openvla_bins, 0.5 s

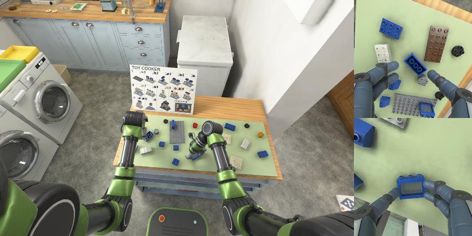R 104 209 907, 1 56 83, 86 -42 28, 40, tips 0 -31 146, 12 26 147, -12 26 147. L -190 75 910, 0 56 83, -14 -82 56, 50, tips 0 34 146, 12 -33 147, -12 -33 146. Base. Camera 902, 0 -56 -83

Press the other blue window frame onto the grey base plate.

128 128 128 128 128 128 53 128 130 127 128 127 128 128 128 127 128 128 128 128 128 128 101 128 128 128 128 128 128 128 128 128 128 128 128
